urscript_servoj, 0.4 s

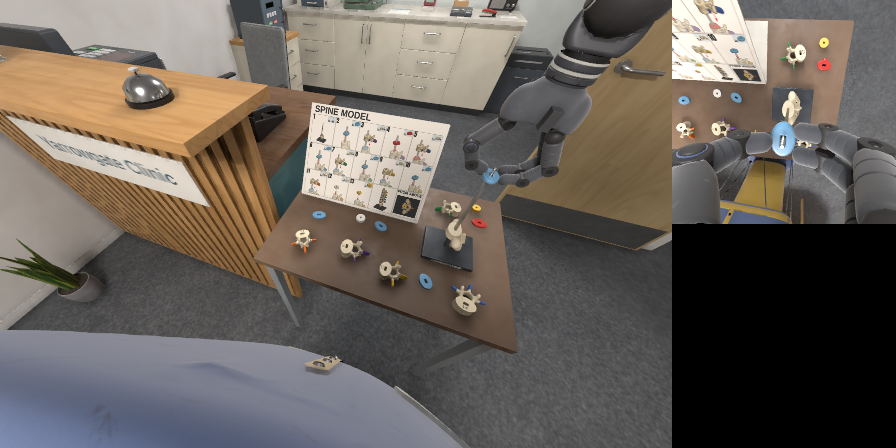R joints 138 33 -117 124 -65 34 -95, 597 -102 277, 0 7 -100, 8 -99 -7, 23, tips 0 -25 159, 15 20 160, -15 21 160. Torso joints 525. Base. Camera 124 28 575, 57 27 -78, 43 -90 0
servoj([2.4140, 0.5834, -2.0336, 2.1642, -1.1311, 0.5871, -1.6507])
rq_move(217)
set_thumb([0.000, -0.025, 0.159])
set_index([0.015, 0.020, 0.160])
set_middle([-0.015, 0.021, 0.160])
set_torso([0.525])
set_base([0.000, 0.000, 0.0000])

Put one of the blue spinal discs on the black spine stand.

servoj([2.4021, 0.5853, -2.0351, 2.1728, -1.1261, 0.5702, -1.6445])
rq_move(241)
set_thumb([0.000, -0.022, 0.158])
set_index([0.015, 0.018, 0.159])
set_middle([-0.015, 0.019, 0.159])
set_base([0.000, 0.000, -0.0002])
